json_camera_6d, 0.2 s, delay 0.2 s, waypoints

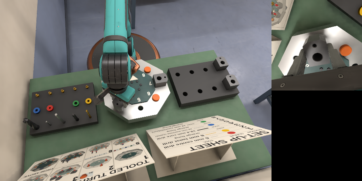R -62 42 710, -2 47 88, -84 -49 24, 46. Camera 777, 3 -47 -88
{"arm": {"position": [-0.062, 0.042, 0.710], "rotation": [-0.545, 0.734, -0.404, -0.838, -0.490, 0.240], "gripper": 0.046}}

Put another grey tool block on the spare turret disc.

{"arm": {"position": [-0.063, 0.051, 0.726], "rotation": [-0.545, 0.735, -0.404, -0.838, -0.492, 0.236], "gripper": 0.036}}
